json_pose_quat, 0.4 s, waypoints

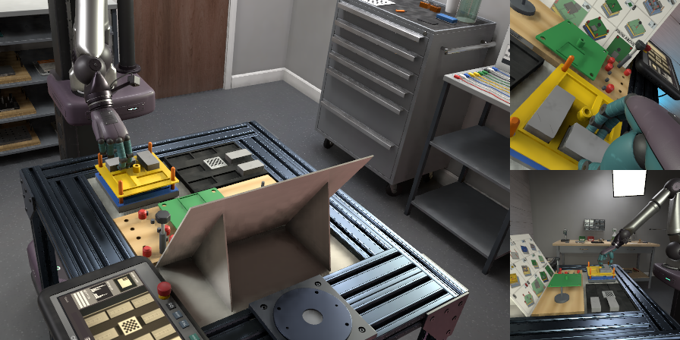R 480 -69 915, 3 4 -100, 100 3 3, 28, tips 15 24 124, 24 67 125, 6 67 125, -10 43 56, -22 42 51. Base. Camera 1597 -443 1643, -69 49 -53, 53 84 9
{"arm": {"position": [0.480, -0.069, 0.915], "rotation": [0.003, -0.697, -0.716, -0.022], "gripper": 0.028, "thumb": [0.015, 0.024, 0.124], "index": [0.024, 0.067, 0.125], "middle": [0.006, 0.067, 0.125], "ring": [-0.010, 0.043, 0.056], "little": [-0.022, 0.042, 0.051]}, "base": [0.000, 0.000, 0.000]}

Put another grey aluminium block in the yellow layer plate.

{"arm": {"position": [0.479, -0.069, 0.915], "rotation": [0.005, -0.696, -0.717, -0.019], "gripper": 0.029, "thumb": [0.015, 0.022, 0.124], "index": [0.024, 0.069, 0.125], "middle": [0.006, 0.069, 0.125], "ring": [-0.011, 0.042, 0.056]}}
